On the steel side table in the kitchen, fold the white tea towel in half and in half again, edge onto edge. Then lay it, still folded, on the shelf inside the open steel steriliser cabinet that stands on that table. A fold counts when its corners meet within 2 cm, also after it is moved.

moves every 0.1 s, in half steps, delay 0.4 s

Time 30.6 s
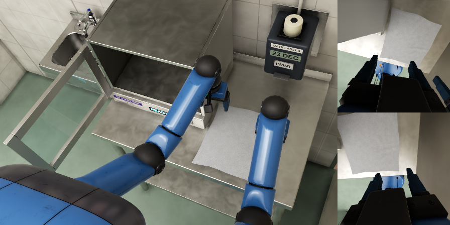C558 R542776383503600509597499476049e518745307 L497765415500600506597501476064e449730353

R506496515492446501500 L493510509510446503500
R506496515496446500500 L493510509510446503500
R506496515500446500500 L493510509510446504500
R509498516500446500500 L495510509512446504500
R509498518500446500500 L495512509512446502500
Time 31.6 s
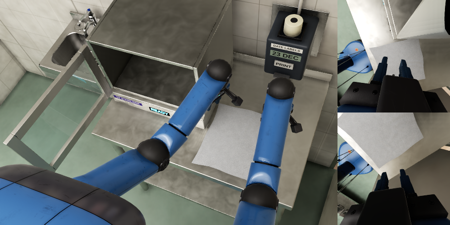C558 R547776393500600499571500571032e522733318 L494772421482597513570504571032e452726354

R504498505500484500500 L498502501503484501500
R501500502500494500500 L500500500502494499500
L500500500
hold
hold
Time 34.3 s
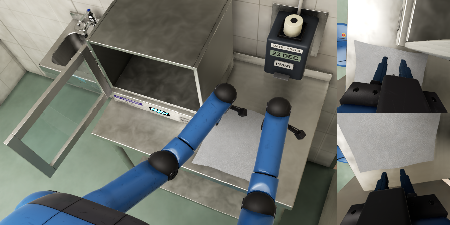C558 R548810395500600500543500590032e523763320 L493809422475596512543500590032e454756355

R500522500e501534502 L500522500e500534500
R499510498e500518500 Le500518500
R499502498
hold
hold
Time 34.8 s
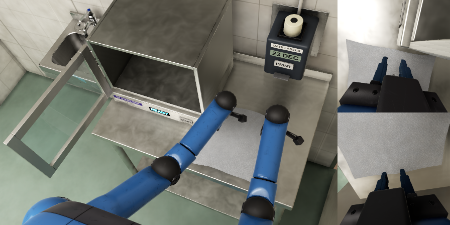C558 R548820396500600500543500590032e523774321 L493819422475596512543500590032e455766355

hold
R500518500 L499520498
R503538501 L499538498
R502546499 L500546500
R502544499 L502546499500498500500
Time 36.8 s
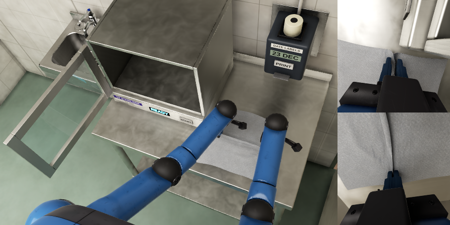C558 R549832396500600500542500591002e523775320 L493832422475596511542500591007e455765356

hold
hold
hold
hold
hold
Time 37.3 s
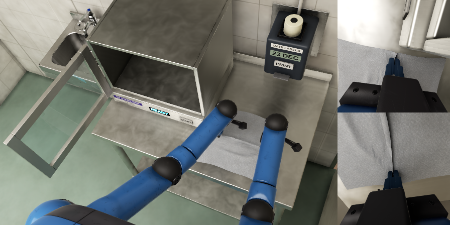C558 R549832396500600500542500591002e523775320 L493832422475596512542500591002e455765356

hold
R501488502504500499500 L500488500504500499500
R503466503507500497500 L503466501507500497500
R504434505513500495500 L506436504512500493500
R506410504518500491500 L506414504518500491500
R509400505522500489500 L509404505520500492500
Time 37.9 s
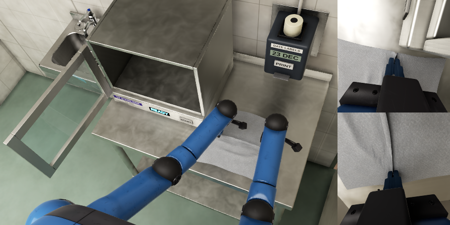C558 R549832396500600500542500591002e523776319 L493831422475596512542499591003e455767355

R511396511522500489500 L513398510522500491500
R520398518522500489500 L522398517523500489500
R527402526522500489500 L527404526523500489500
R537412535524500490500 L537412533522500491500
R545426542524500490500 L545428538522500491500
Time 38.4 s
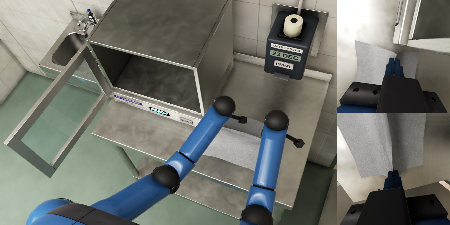C558 R550811397508598516542482589002e522780317 L495811424482595527542483589003e453773351

R550468545522500489500 L551466542522500491500
R546512535518500491500 L547510537518500491500
R520540496514500492500 L519540499514500492500
R489554455511500496500 L488554453509500496500
R467556429507500497500 L469558428507500497500
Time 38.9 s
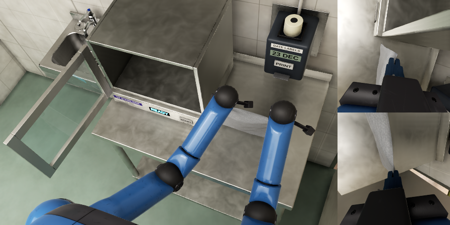C558 R560788406517592536539460583002e526774320 L505788432491588547539460583003e458766352

R463550422506500498500 L463550422507500497500
R463550424506500498500 L462550425506500498500
R467552429504500499500 L465552428504500499500
R468552431503500497500 L466554432504500499500
R466550432505500496500 L468552431506500498500
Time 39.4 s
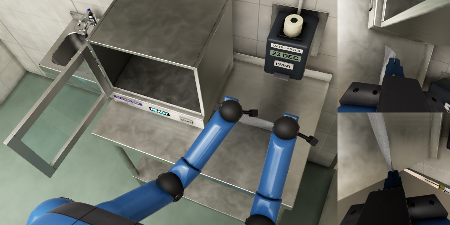C558 R560800399521586546537450578002e521791305 L506800425495583556537450578003e452783340

R466550432506500498500 L466550432506498498500
R468546431506500498500 L466546432506500498500
R470544435506500498500 L470544435506500498500
R471542438506500498500 L471542438504500499500
R473538442504500499500 L473538442504500499500
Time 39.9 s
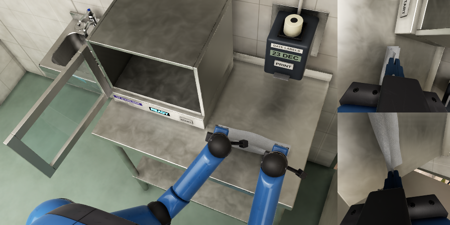C558 R551814379523583550535445576002e512805282 L496814405498580560536445575003e438800323

R475534448504500499500 L475534448506500498500
R479524457506500498500 L479524457
R484514465506500498528 L484512465504500499528
R490504480 L492504480
R496500491 L496500491
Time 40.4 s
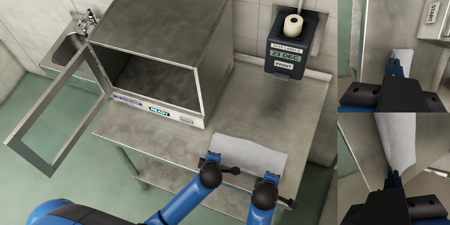C558 R543825362525581554534441573002e503810259 L488825388499577564534440573003e423807310

R499498496 L499498496
R498498494 L497498497
R496494491 L494494491
R493490488500500500522 L492490486500498500522
R492478486 L494478485
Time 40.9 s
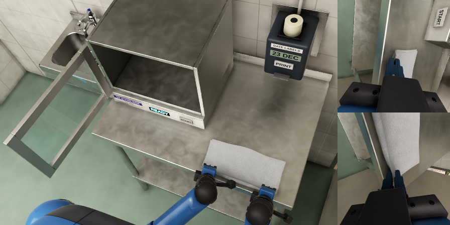C558 R540828355526579556533438571024e500811252 L485827381500576565534438571011e419809306

R492468486501502502500 L497468488498504501500
R483464490506512509500 L518462497492524507500
R472466494514520518500 L540464508485546517500
R468478500518526523500 L552474516481556523500
R470490506519528525500 L556486523479560523500
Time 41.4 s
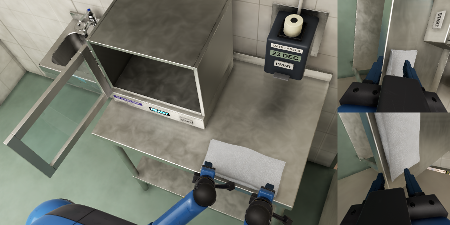C558 R538824352526579556534438571052e500811250 L484824378500576565534438571053e418809305

R470496510519530527500 L560494526479562523500
R470500512522532528500 L560498526479564523500
R470502516523532530500 L559498524477564524500
R468500521523536532500 L557498525477562522500
R469500530527540535500 L555502525478562521500
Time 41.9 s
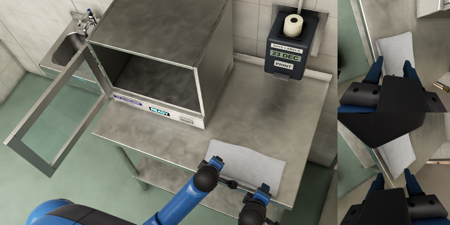C558 R531818352524575561559438552052e499811247 L496817382513586549573458555053e431804316

R467500537531544539500 L553506524480562521500
R470500544531546541500 L547506522482556520500
R472500550531546541500 L542508520484550519500
R473498552531546541500 L538510519485546517500
R476500548529542540500 L535510516486542514500
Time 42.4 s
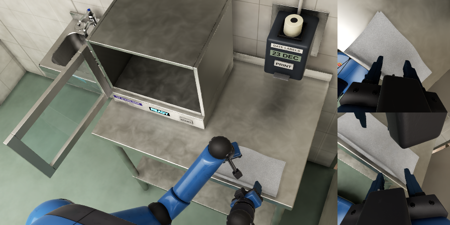C558 R522818358525567569588454513052e500810244 L512818389514597521599485508053e447791333

R482500537523534532500 L524508512489532511500
R488498524516522519500 L516506507492522507500
R494498511508512510500 L508502503
hold
L499500498500500500500
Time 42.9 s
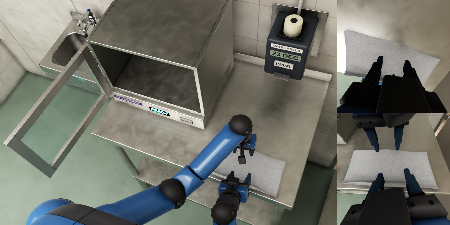C558 R515818371532558575594492466052e500811252 L522820394503600503594499465053e460773344

hold
hold
R499516498 L500516500
R497534497500498500500 L497532499
R497542497 L497542497
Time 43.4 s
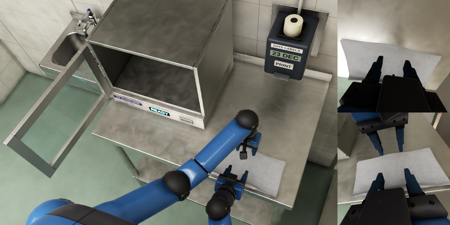C558 R514818373535556575591500458052e500811254 L524821395500600500591500459053e462770345

R499544496 L499544496
R499536498 L499536498
R499526498500500500487 L500526500502498499487
R499514498 L500514500
R499506498500500500490 L500506500500500500490
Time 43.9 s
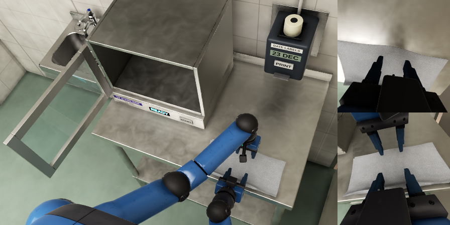C558 R514827373534556576591500459052e500811251 L524829394500600500591500459053e461771344

R500508500498500501490 L500508500498502501490
R501510502498500501490 L500508500500500500490
R502508499498500501490 L498508501500500500490
R502508499496500501490 L498506501498500501490
R502506499496500501490 L499504503498500501490
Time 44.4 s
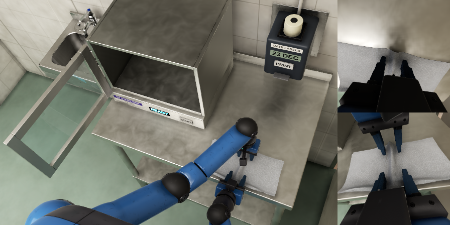C558 R514829373534555576591500459039e500811250 L524832394500600500591500459040e461771344

R502504499498500501490 L501504502500500500490
R502504499498500501490 L500504500500500500490
R500504500498500501490 L500504500500500500490
R500504500498500501495 L500504500500500500490
R500504500498500501495 L500504500500500500490
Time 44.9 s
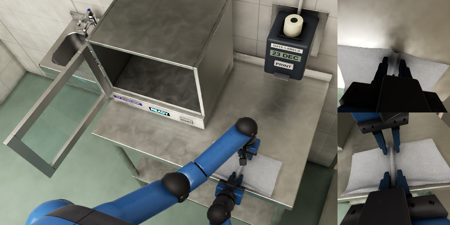C558 R514829373534555576591500459019e500811250 L523832394500600500591500459030e461771344

L500504500500500500490
L500504500498500501490
L498504501498500501494
L498504501500500500495
hold
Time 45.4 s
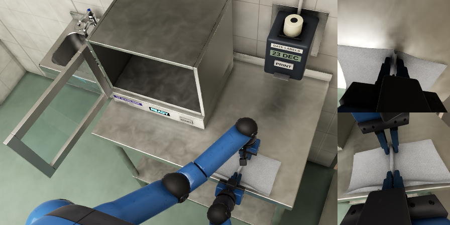C558 R514829373534555576591500459007e500811250 L524832394501600501591500459013e461771344

L500504500
hold
R502502499 L500500500
R506486498497500497500 L504486499499500496500
R509464496494500491500 L507464497497500493500
R513430495493500488500 L511432496493500488500
R516406491493502481500 L516406491491500482500
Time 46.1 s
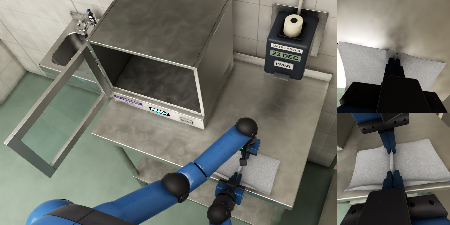C558 R514829373534555576591500459007e500811250 L523832394500600500591500459004e461772344

R525398488492502480500 L525396488492500480500
R535400484490500480500 L536400482490500480500
R549406478490500480500 L551406477490500480500
R562414473492500480500 L562414473490502480500
R572426469493500481500 L569426468491500482500
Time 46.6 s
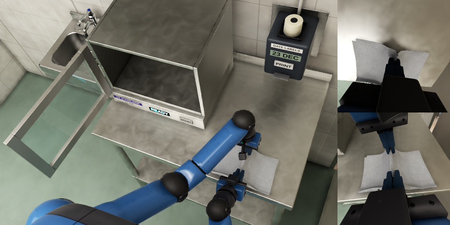C558 R517813371541555573590487459007e500811256 L527816393512599495591487460004e460772345

R577438465493502483500 L574438464493500483500
R577462465494502485500 L578462463494500485500
R575488466496500489500 L577488465496500489500
R573506467496500491500 L573508467496500491500
R564518470497502493500 L562518471497500493500
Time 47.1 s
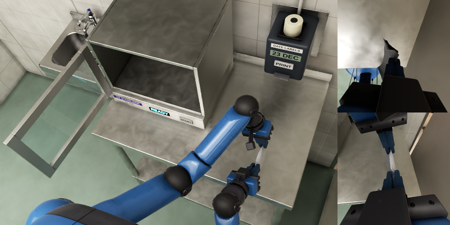C558 R533790364550553569587468462007e501810263 L543792386529595487587468461004e467762346

R523538489497502493500 L522536489497500493500
R478554509496500491500 L478554511496500491500
R443560525496500491500 L444562527496500491500
R427558533497500493500 L428558535497500493500
R423556535498500494500 L423558535498500494500
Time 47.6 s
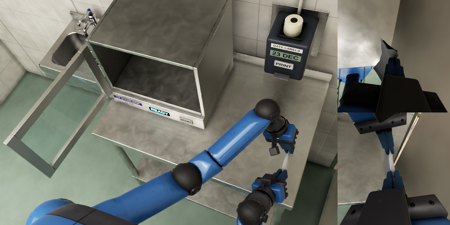C558 R552789356555551566583459462007e502810257 L561792377537591483583459462004e473754344

R426556531499500496500 L426558531498500494500
R430556530499500496500 L430558530498500494500
R430554530496500495500 L433554531496500495500
R431552532496500495500 L431552532496500495500
R435550530498498494500 L433550531498500494500
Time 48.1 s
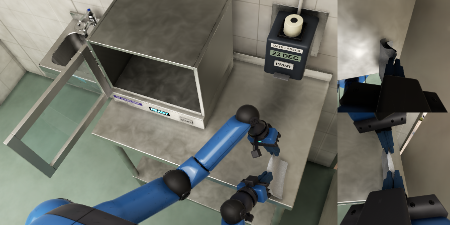C558 R535806363559549565580452464007e500811253 L545808385544588481580452464004e458774345

R438544527498498494500 L438544527498500494500
R443538525498500494500 L443538525498500494500
R452526521497500497500 L452526521499500496500
R464514517497500497528 L464514517499500496530
R478504509 L480504508
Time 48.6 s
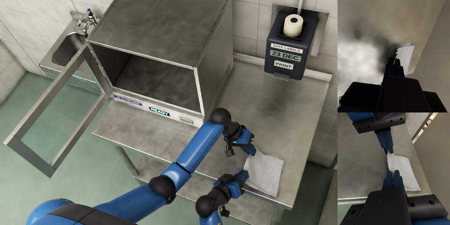C558 R517820372561547564577447465007e498810259 L526823393548585478577447465004e444784346

R491500504 L491500504
R496496501 L494496502
R496496501 L494496502
R491494504 L491494504
R486492503 L489492504500500500517
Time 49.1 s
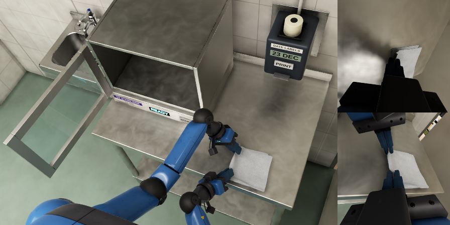C558 R507825376563546562575444466007e496810265 L516828397551583477575444466004e439787347

R487484494 L491484504501500504500
R492472480 L492474501504500509500
R502460462501498508500 L494462496507500517500
R518454452500496517500 L493458492511500523500
R548460453500496528500 L493470483513500527500
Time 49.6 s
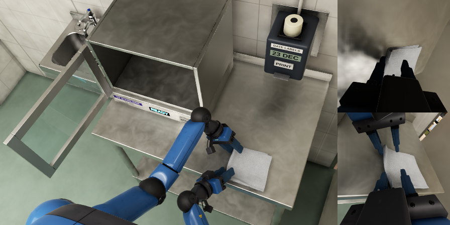C558 R504823377563546563576444466035e495809266 L514826398551583477576444466047e438787347

R572472459502496538500 L494488474512500530500
R584480462502494542500 L493502471511500528500
R587484465503494544500 L493506471512500525500
R582486467502494542500 L493506471513500523500
R574488470502494538500 L495506472514500518500
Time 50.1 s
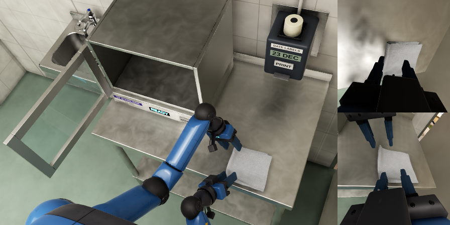C558 R511813366552556564585457468035e499811255 L512818396534593485585463462047e444785345

R556490478501496530500 L496504480513498512500
R537492485502498521500 L497502486511498506500
R519496493
L499500498
R498498501500500500500
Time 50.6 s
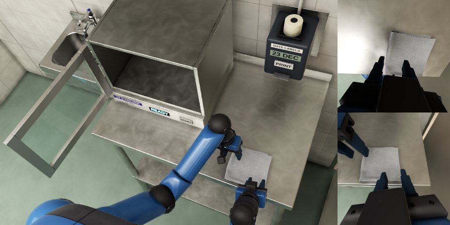C558 R533809357524569568596493473035e501811252 L510819388514599497590487459047e447788338

hold
R500500500
L500502500
L501518502497498503500
L500536504496496506500
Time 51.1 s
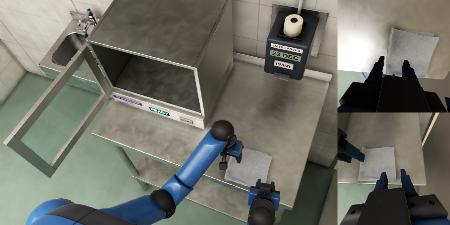C558 R536809356518570569597500474035e501811253 L510819387512599501591490460047e447789337

L500546504496496506500
L500548504495498504500
L499538503497498503500
L500526500498498501488
L506516498
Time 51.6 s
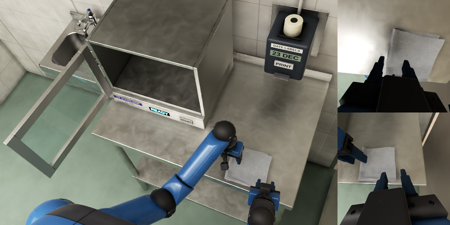C558 R536809356519570568596500474035e501811253 L510826388508600499592492462047e447788337

L507506497499500498477
L512508493
L513508495499502496490
L513506495498500494490
L509506494498500494492
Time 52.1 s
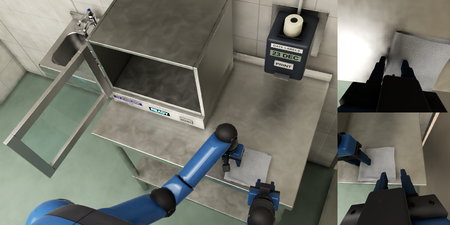C558 R536809356519570569597500474035e501811253 L510832388507600497593492463027e448788337

L509504494497500493493
L509504494497500493495
hold
hold
hold
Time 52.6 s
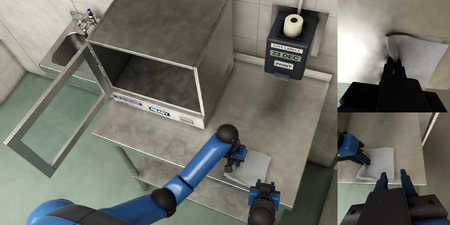C558 R536809356519570568596500474035e501811253 L514832387513599495592487463009e448788337

L501486497501502502500
L503464497501506504500
L505436496505510507500
L502418495513514506500
L489414500530520494500
L473416508546526486500
